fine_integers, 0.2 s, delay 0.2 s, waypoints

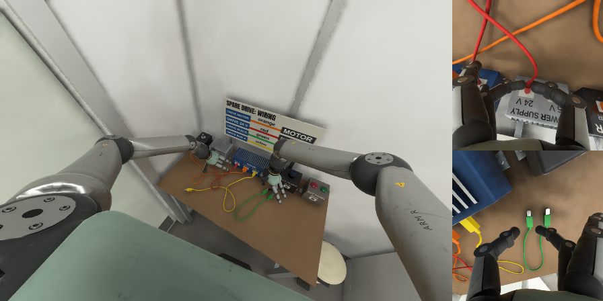R 567 -44 64, -3 2 -100, -52 -86 0, 26, tips 0 -23 145, 23 100 132, 0 21 147, -23 103 129. L 639 275 44, 43 -20 -88, 17 98 -14, 6, tips 0 14 128, 23 -81 143, 0 -10 132, -23 -77 145. Base. Camera 129 30 815, 61 23 -76, 35 -94 0
56734,-4372,6410,-30201,8398,521,2594,0,-2256,14454,2303,9983,13165,0,2108,14677,-2303,10252,12915,63890,27529,4436,1837,26637,-2414,642,0,1409,12815,2303,-8125,14349,0,-1003,13175,-2303,-7748,14490,0,0,0

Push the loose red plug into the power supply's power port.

56691,-4652,6414,-30182,8390,473,2623,0,-2316,14466,2303,10369,12778,0,2098,14682,-2303,10278,12853,63896,27369,4496,1838,26643,-2413,0,0,580,12293,2303,-7725,14549,0,196,12378,-2303,-7758,14482,26,-7,-4
